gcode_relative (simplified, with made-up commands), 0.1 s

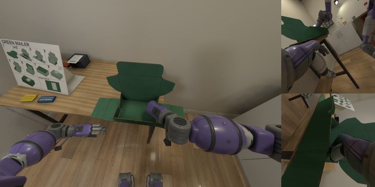R 427 -82 842, 66 -26 -71, 46 88 10, 0, tips 11 47 121, 16 57 127, 7 45 63, -10 43 56. L 323 261 680, 7 -57 -82, -11 81 -57, 75, tips 15 -2 124, 21 -92 126, 4 -92 125, -13 -93 121. Base. Head 0 52. Camera 161 0 1307, 62 0 -79, 0 -100 0

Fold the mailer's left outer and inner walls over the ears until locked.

T2 G91 G1 X0.0 Y0.0 Z0.0 A0.0 B0.0 C0.0 S91.2
T2 M100 (index) 1.0 -7.2 -2.5
T2 M100 (middle) 0.0 -6.1 -1.4
T2 M100 (ring) -1.0 -6.5 -2.3
